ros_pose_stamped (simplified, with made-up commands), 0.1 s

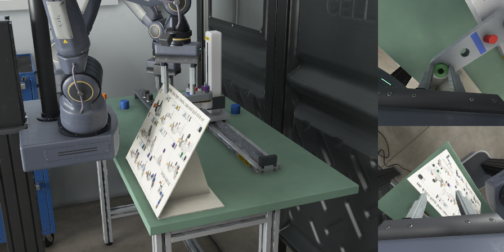R 284 -401 331, 0 0 -100, -84 54 1, 60. L 362 4 202, 2 2 -100, 71 -70 0, 30. Base. Camera -80 -1532 664, 31 89 -34, 94 -33 -2
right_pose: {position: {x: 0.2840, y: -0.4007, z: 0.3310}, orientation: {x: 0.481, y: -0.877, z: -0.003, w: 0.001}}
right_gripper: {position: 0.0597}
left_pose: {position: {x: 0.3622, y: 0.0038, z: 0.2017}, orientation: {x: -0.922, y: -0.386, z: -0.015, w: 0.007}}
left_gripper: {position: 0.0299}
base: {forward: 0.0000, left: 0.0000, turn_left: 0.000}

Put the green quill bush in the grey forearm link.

right_pose: {position: {x: 0.2839, y: -0.4008, z: 0.3310}, orientation: {x: 0.481, y: -0.877, z: -0.002, w: 0.002}}
left_gripper: {position: 0.0419}
base: {forward: -0.0002, left: -0.0002, turn_left: 0.000}
